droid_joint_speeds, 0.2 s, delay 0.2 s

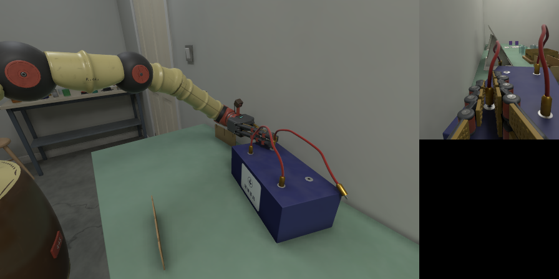R joints -22 87 -1 41 -82 98 -53, 835 36 149, 19 -98 -3, -98 -19 0, 11. Torso joints 255. Base. Camera 446 -439 433, 31 85 -43, 93 -36 -4

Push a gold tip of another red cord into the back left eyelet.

[0.00, 0.00, 0.01, 0.01, 0.00, 0.00, 0.02, 0.95, 0.000, 0.000, 0.000, 0.00]
